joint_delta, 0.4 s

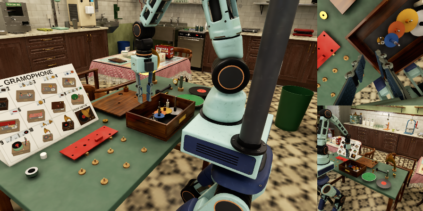R joints -20 14 -30 129 10 40 9, 381 -47 166, -1 -1 -100, -44 -90 1, 30. Torso joints 355. Base. Camera -115 661 530, 46 -78 -42, -85 -52 3

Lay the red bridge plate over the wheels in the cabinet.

R436539500468535501698500 B500500500
